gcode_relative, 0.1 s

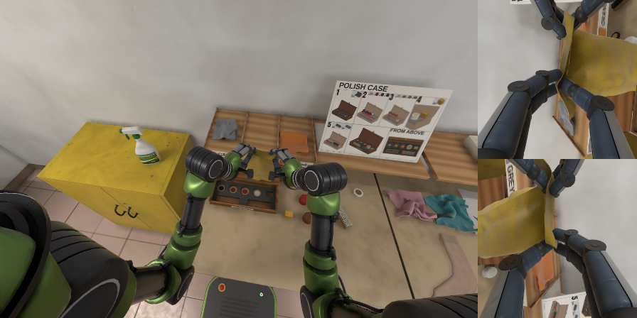R 530 -55 1286, 84 46 -29, 33 -1 94, 0, tips 0 -10 146, 12 1 147, -12 1 147. L 529 30 1287, 83 -47 -30, -33 1 -94, 0, tips 0 9 146, 12 -2 147, -12 -3 148. Base. Camera 106 10 1811, 59 9 -80, 14 -99 0

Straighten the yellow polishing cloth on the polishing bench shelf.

T2 G91 G1 X0.0 Y0.0 Z0.0 A0.0 B0.0 C0.0 S0.2
